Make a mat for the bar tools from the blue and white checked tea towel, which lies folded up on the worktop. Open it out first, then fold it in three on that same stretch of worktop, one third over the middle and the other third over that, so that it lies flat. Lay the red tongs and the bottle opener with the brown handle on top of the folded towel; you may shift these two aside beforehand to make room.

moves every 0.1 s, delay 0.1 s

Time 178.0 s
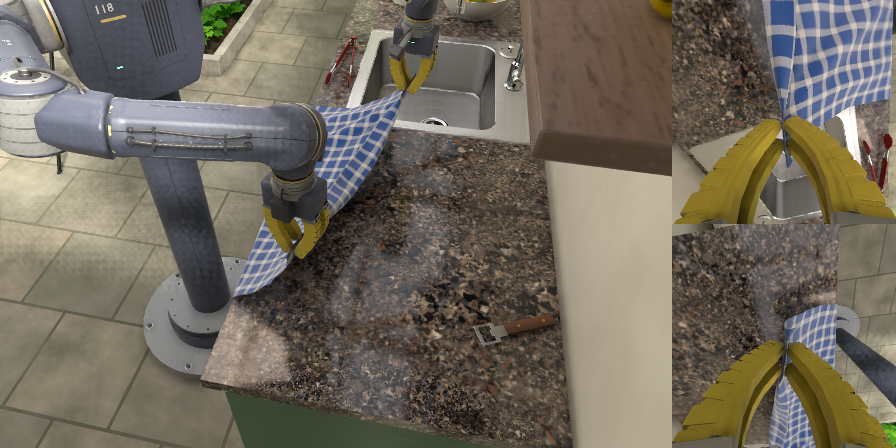C547 R483675396500600501410500543001e395606397 L542675520498600501410498543001e533619606

R535529482496500495500 L534529482
R534526483495500493500 L534526481
R534524482494500491500 L534525481
R534522481493500489500 L533523481
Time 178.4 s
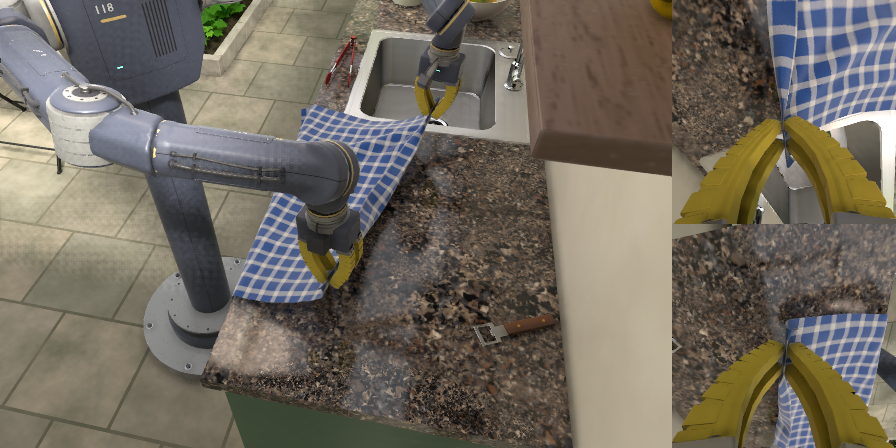C547 R498687389507600496410508543001e408617405 L557688513498600501410498543001e537622597

R536520481491500487500 L534522481
R536519481490500485500 L534520480
R535517481490500484500 L533518480e506504472
R533514481490500483500 L532516481
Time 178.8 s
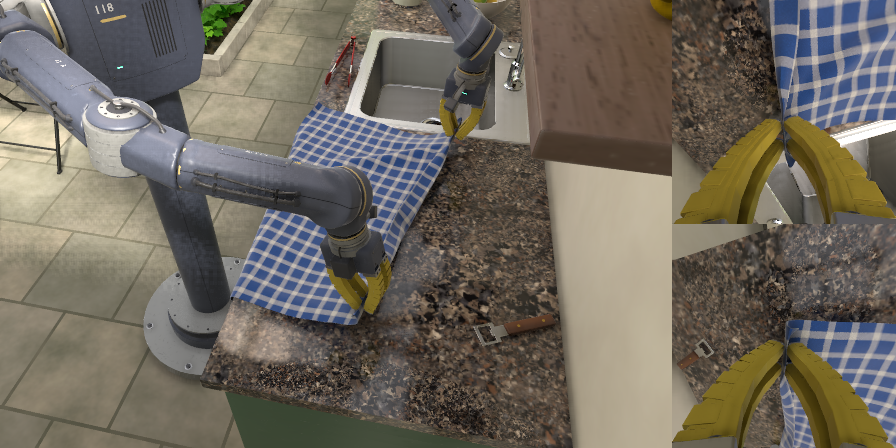C547 R513696382525596485413529541001e415627412 L571697506498600501410498543001e540625586

R532510483489500483500 L530513482
R531508483488500482500 L529511483
R530506483488500480500 L528509483
R529505484488500479500e495526501 L527507483
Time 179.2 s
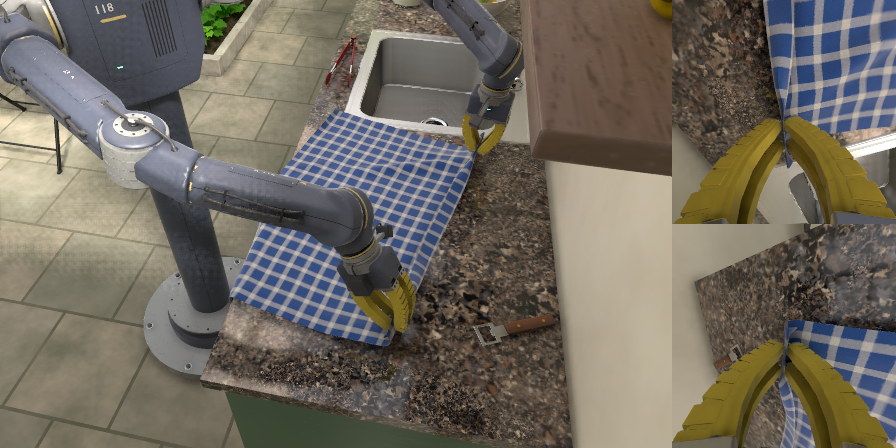C547 R527701375547583472424555534001e417636415 L585703500498600500410498543001e542628574

R525504486489500481500 L523506484
R519503489491500485500 L518504487
R510500493 L508502492
R503499497498500497500
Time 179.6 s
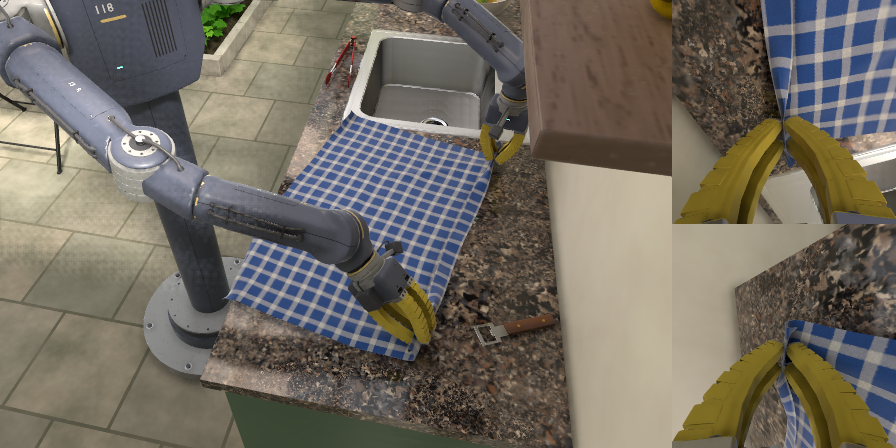C547 R536703370565566462439575526001e417645417 L594705495498600500410499543001e543631563

L500500499
hold
hold
hold
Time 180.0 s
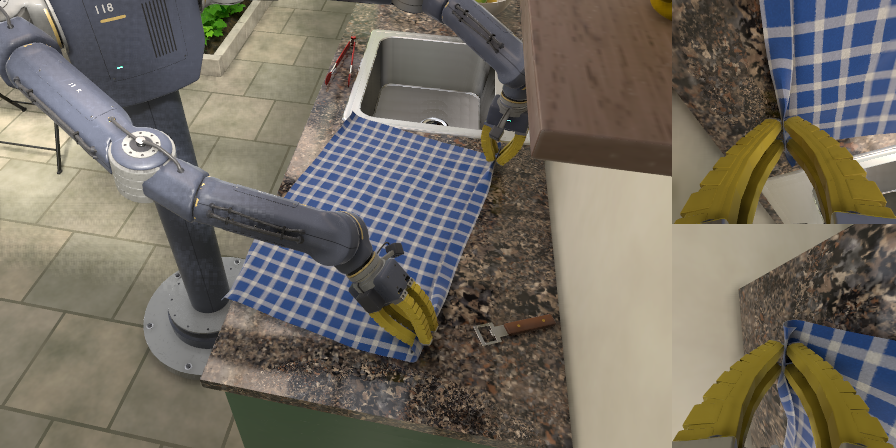C547 R536702370565565461440576525001e417646417 L594705495499600500410499543001e543631562

R500500500
hold
hold
hold
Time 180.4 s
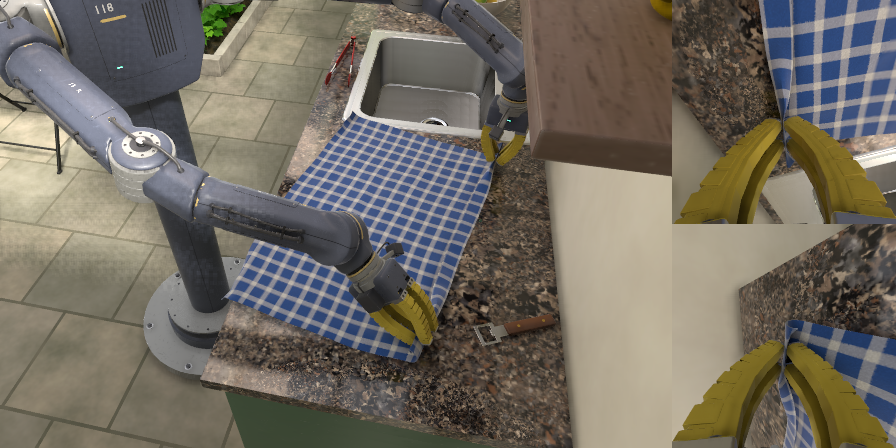C547 R536702370566565461440576525001e417646417 L594705495499600500410499543001e543631562

hold
hold
hold
hold
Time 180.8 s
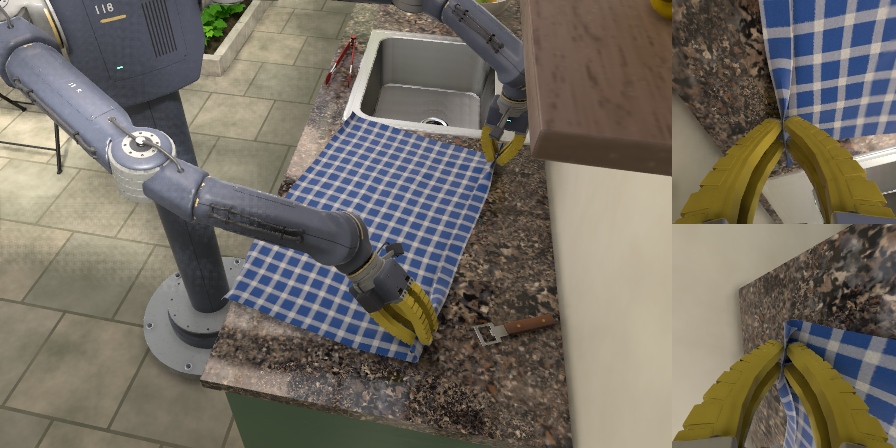C547 R536702370566565461440576525001e417646417 L594705495499600500410499543001e543631562

R500490499500500501500 L501490498498500497500
R500480498501500502500 L501479497497500494500
R499471497502500503500 L501471498496500492500
R499469497502501504500 L502469497496500491500
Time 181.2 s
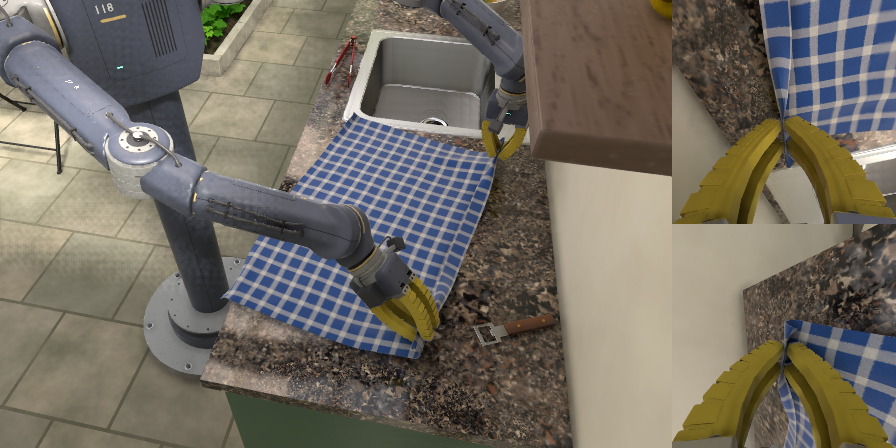C547 R536697370564566462439574526001e417643417 L594699494505600497410506543001e543629565

R499467497502501504500 L502468496495500490500
R499467497502500503500 L501466495495500490500
R499467496502500502500 L500466495495500491500e499486515
R498467495501500502500 L500467495495500491500
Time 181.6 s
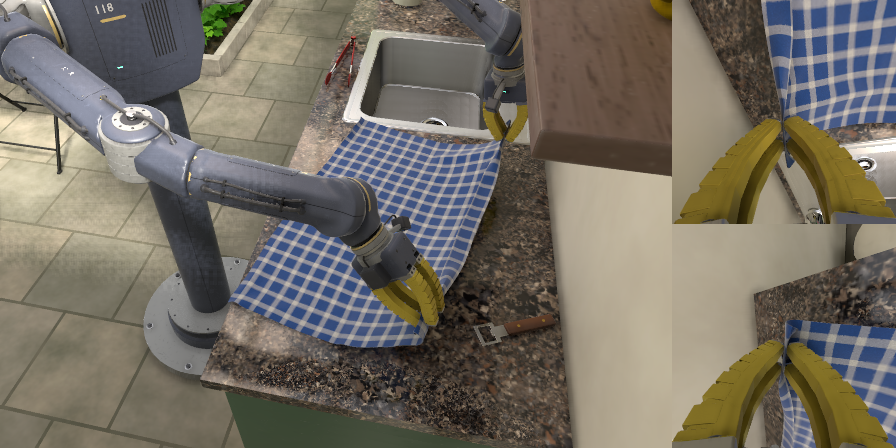C547 R536682368561570463435571528001e418634416 L595685492520597490412522542001e542624573

R498467495 L501467495495500491500
R498468495501501501500 L500468496496501491500
R498472496 L500471495496501491500
R499476497500500501500 L500476496497500493500
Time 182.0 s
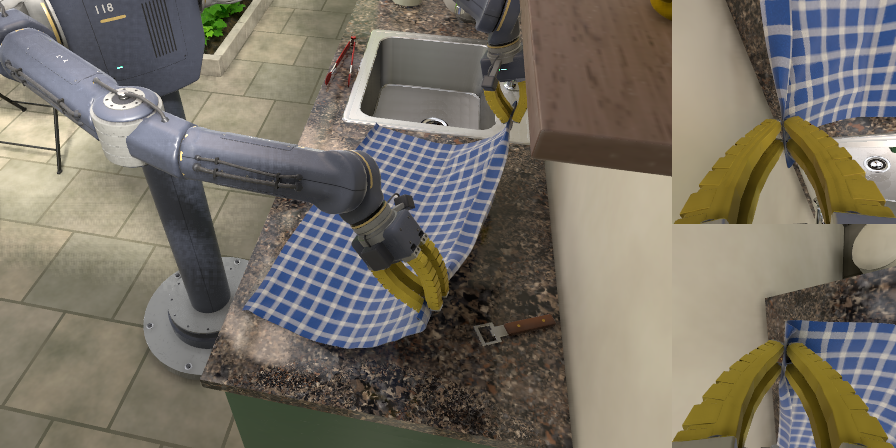C547 R535669366559572464434569530001e418625415 L594671490533593483416537541001e541620579

R499486498 L500487498498500496500
L500496499499500499500
hold
hold
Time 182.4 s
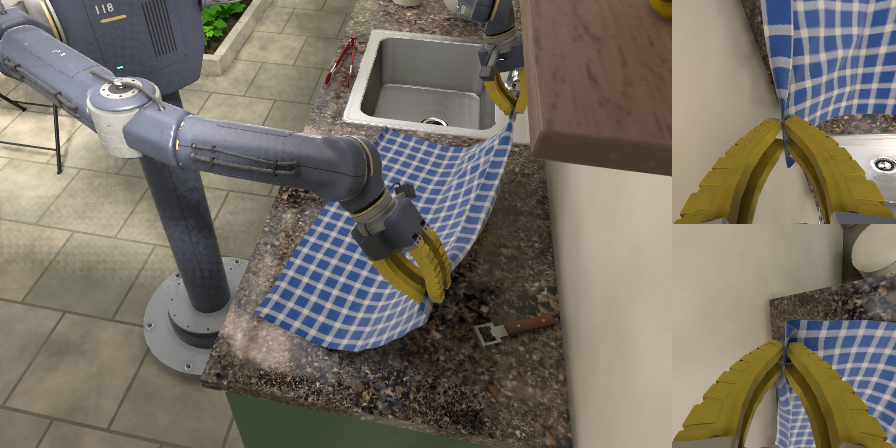C547 R535664365559572464434569529001e418621415 L595666489538591481418542539001e541618581

hold
hold
hold
hold
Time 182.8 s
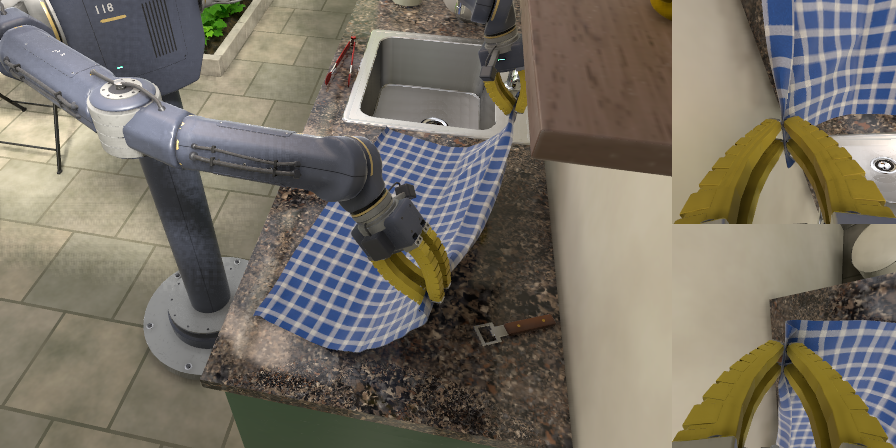C547 R535664365559572464434569529001e419621416 L594666489538591481418542539001e541618581

hold
hold
hold
hold
hold
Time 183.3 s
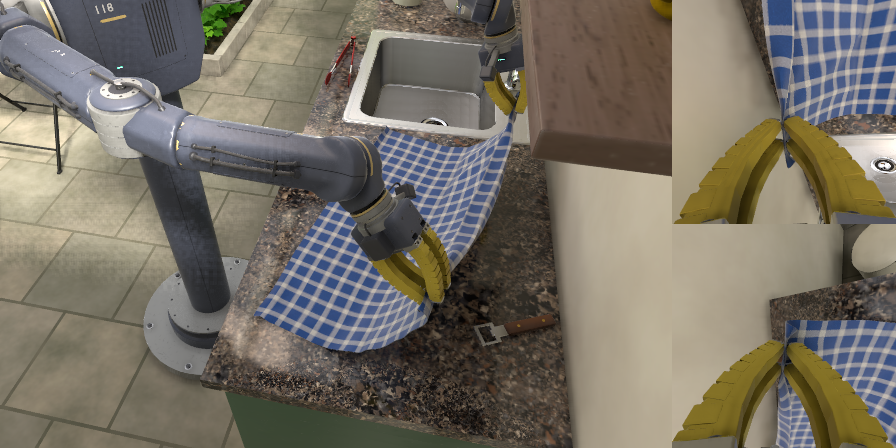C547 R535664365559572464434569529001e418621415 L594666489537591481418542539001e541618581

hold
R501510499500500499500 L501509499502500503500
R502520498499500498500 L502518498503500506500
R502529497498501498500 L503526497504500509500
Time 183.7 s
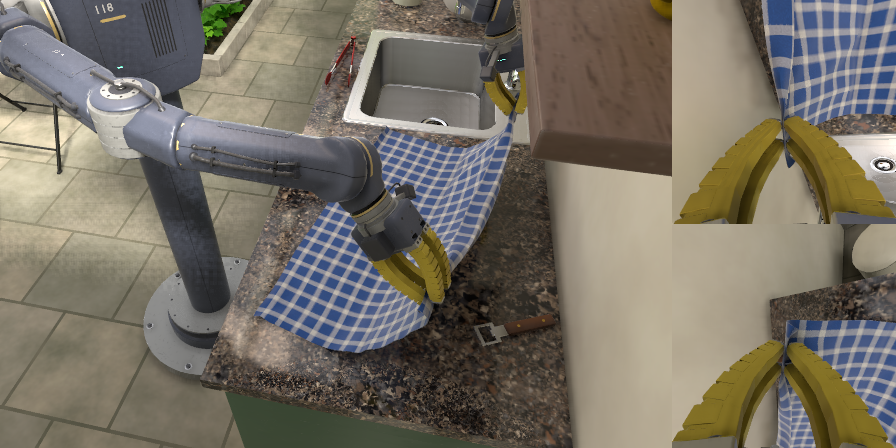C547 R535665365559572464434569529001e418622415 L595668489536592482418540540001e541619580

R502532498498501497500 L502530499505500510500
R502534499498500497500 L502531498506500511500
R500534498 L501530499506501511500
R493531502502500502500 L493528502506501511500
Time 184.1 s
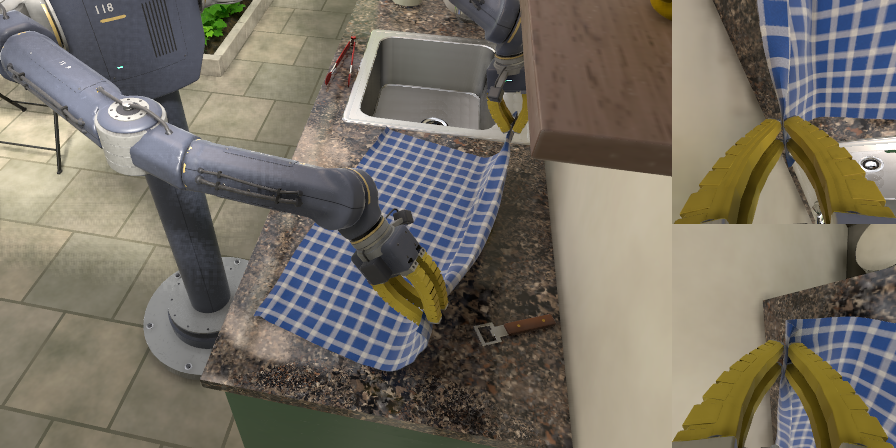C547 R536679364561569461437572528001e418630416 L596680488522597489413525542001e542622571

R485527506505500507500 L485525507506500511500
R477520509508500513500 L477518510505499509500e500501501
R473515513510500516500 L472514512504500508500e500499509
R472511514510500516500 L472512514503500506500
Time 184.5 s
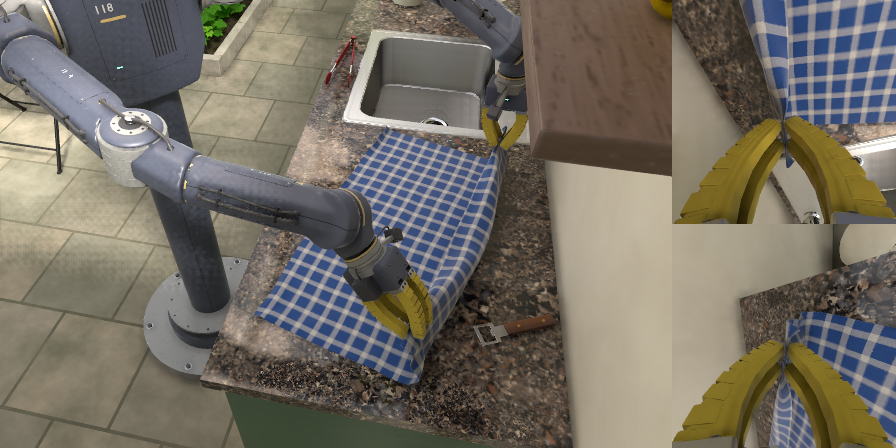C547 R530691366554577466430564532001e417634415 L590691490506600496410507544001e543624567

R473513512509500515500 L474513512502500504500
R475514511508500513500 L476514511
R476514511508500512500 L478514511
R479513510507500510500 L481513510500500501500
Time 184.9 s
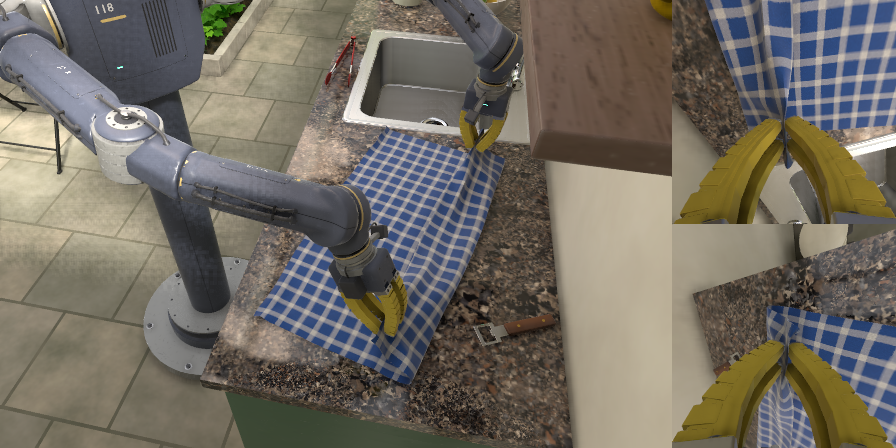C547 R519696372537590476419544539001e416632413 L578696495501600499410501544001e542625573

R484511509506500508500 L485511507
R490506505503500505500 L491506504
hold
hold
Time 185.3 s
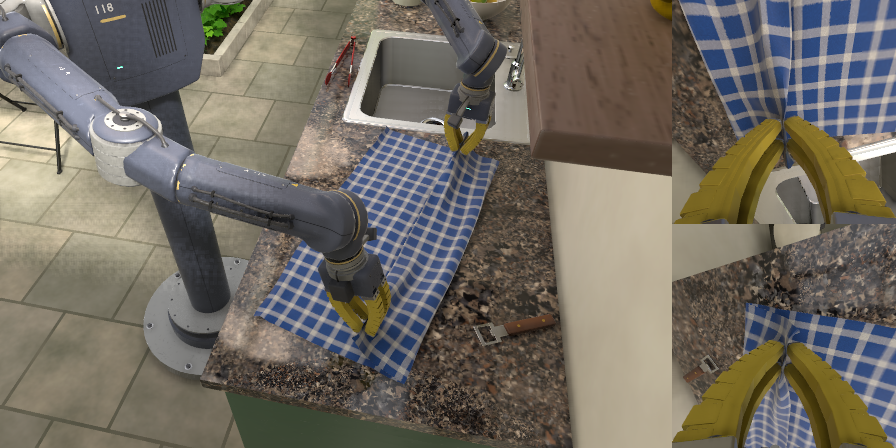C547 R512701375527595483415531542001e415632413 L572701499500600499410500544001e541626578

R500500500501500501500
hold
hold
L500500500
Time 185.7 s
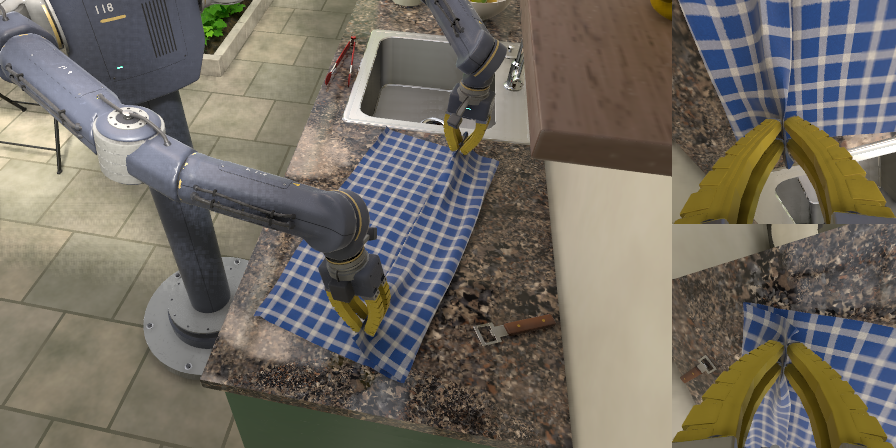C547 R512701375525595484414530542001e416632414 L572701499500600499410500544001e541626578

hold
hold
hold
hold
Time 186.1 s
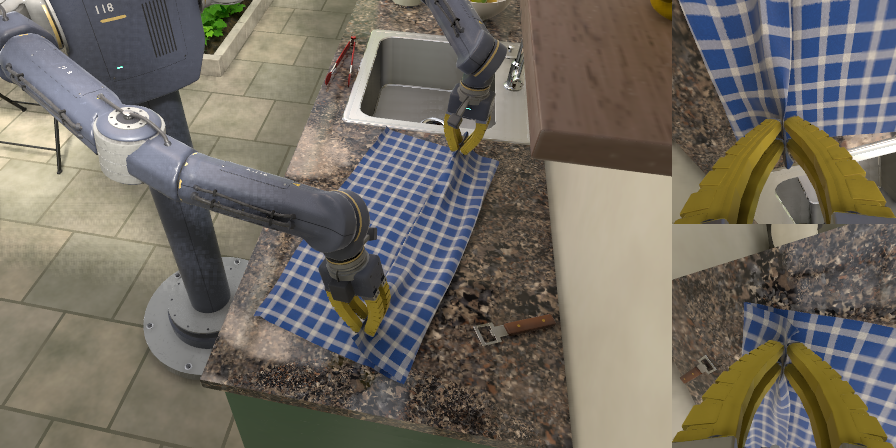C547 R512701375525595484414530542001e416632414 L572701499500600499410500544001e541626578

hold
hold
hold
hold
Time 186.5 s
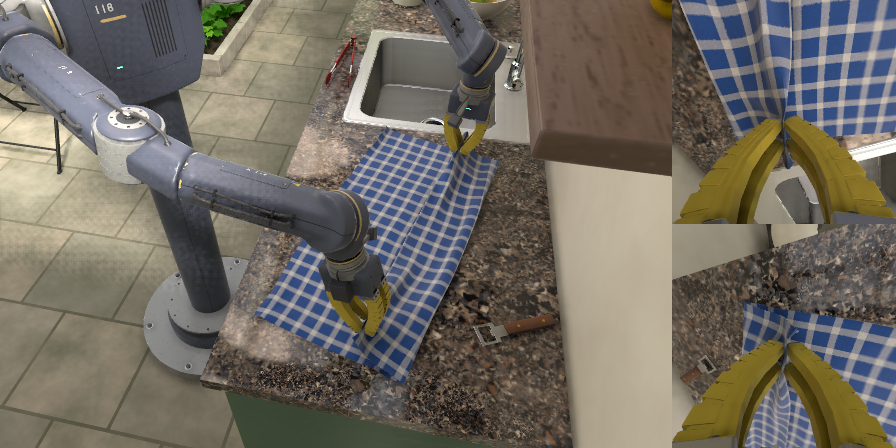C547 R512701375525595484414530542001e416632414 L572701499500600499410500544001e541626578

hold
hold
R495503502501500502500 L495504503
R490506505503500504500 L491508505
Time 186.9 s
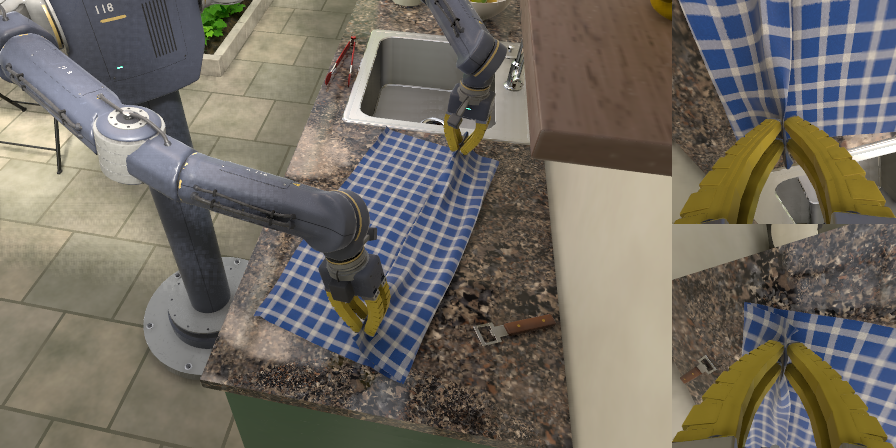C547 R511701375525596484414529542001e416632414 L572701499500600499410500544001e541626578

R488509506503500505500 L489511506
R490512505503500505500 L490513504
R493513505503500504500 L492513503
R495510504 L495510503
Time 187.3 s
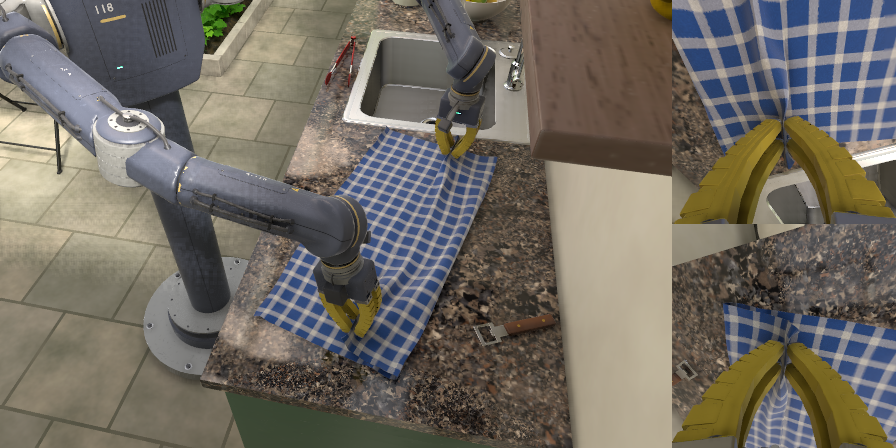C547 R507705377518598488412522543001e416633413 L567706501500600499410500544001e541628581

R496506502 L497505502
R498502500500500501500
hold
hold
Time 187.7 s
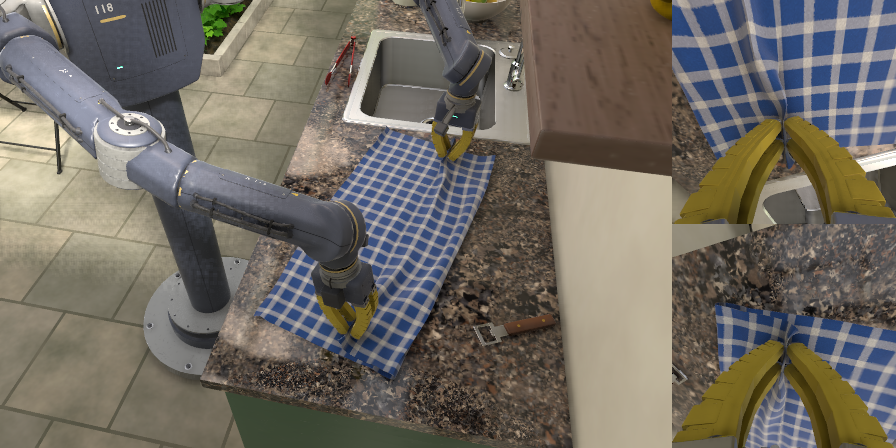C547 R506707378517598489412520543001e416635413 L566708501500600499410500544001e541629582

hold
hold
hold
hold
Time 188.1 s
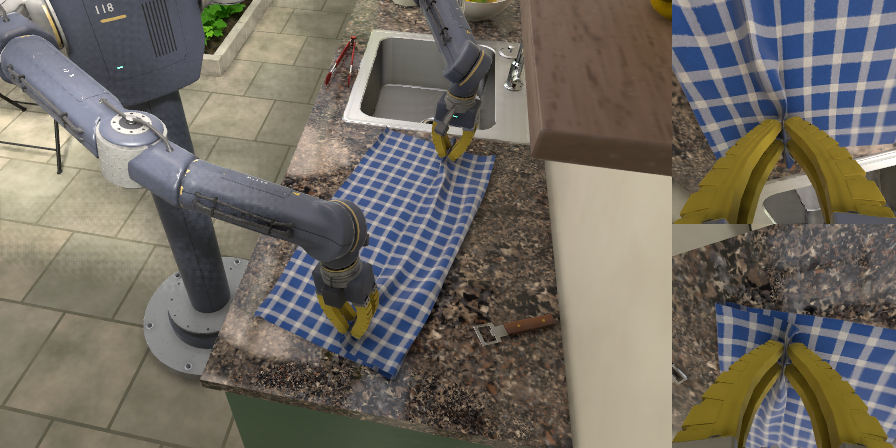C547 R506707378517598489412520543001e416635414 L566708501500600499410500544001e541629582

hold
hold
hold
hold
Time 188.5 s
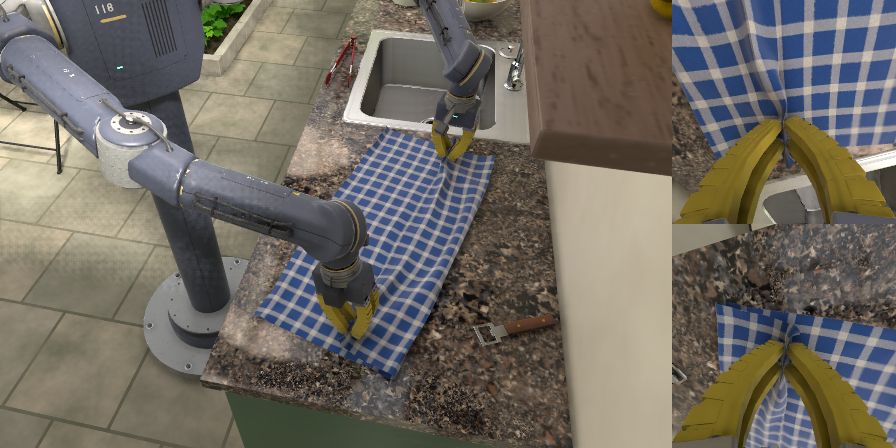C547 R506707378517598489412520543001e416635414 L566708501500600499410500544001e541629582

hold
R500500500500500500540 L500500500500500500540
R500500500500500500540 L500500500500500500540
R500500500500500500540 L500501500500500500540
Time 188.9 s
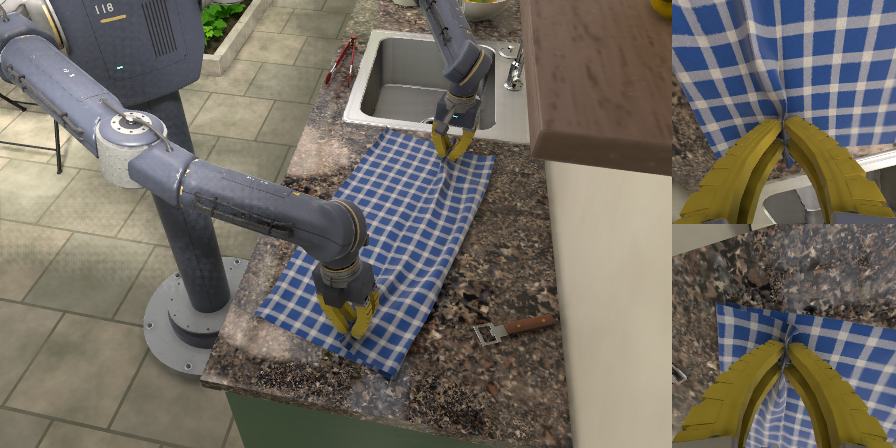C547 R506707378517598489412520543001e416635414 L566708501500600499410500544002e541629582

R500500500500500500540 L500500500500500500535
R500500500500500500536 L500500500
hold
hold
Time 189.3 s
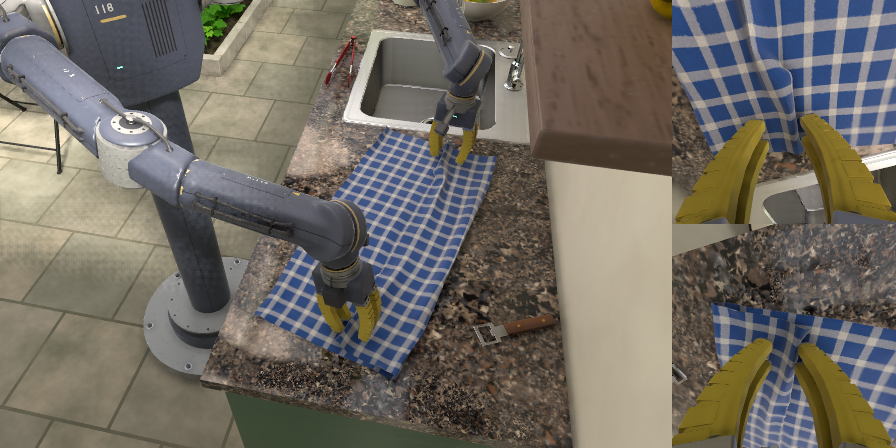C547 R506707378517598489412520543038e416635414 L566708501500600499410500544043e541629582

hold
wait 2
R493500503 L492499504
R485499507 L484499508
R478497510e468495470 L479497511
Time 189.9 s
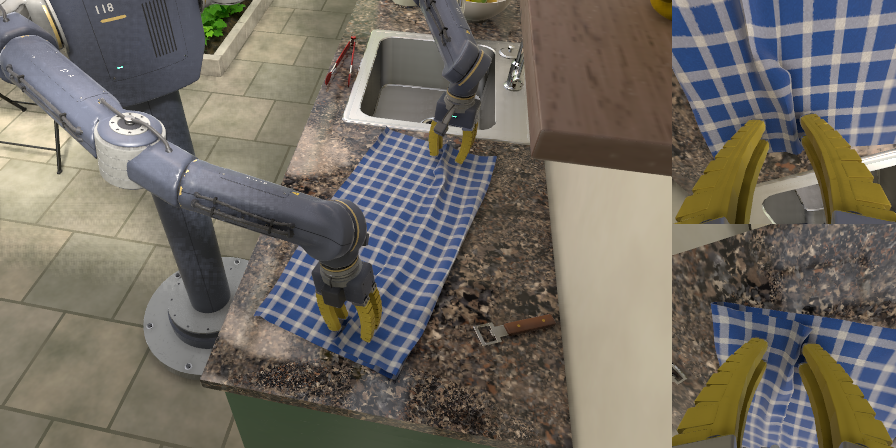C547 R505708379517598489412520543043e414634412 L565708502500600499410500544043e541629582

R475495513501500501497 L476496512500500501497
R469490514503500504500 L471490516
R464486515505500507500 L467485518500500500496
R462489517506500507500 L465488520
